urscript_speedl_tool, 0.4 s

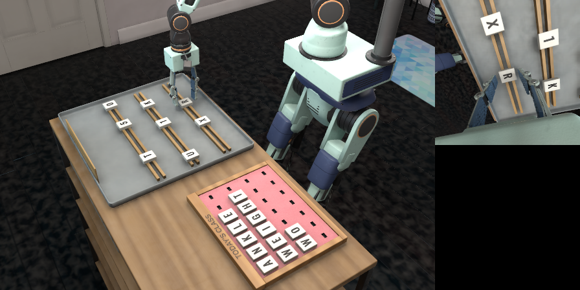R -120 907 1283, 0 100 0, -86 0 -52, 58. Base. Camera 957, -1 66 75, 100 1 0

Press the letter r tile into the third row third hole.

speedl(in_tool([-0.002, -0.002, 0.011, 0.00, 0.00, 0.00]), a=5)
rq_move(148)
set_base([0.000, 0.000, 0.000])
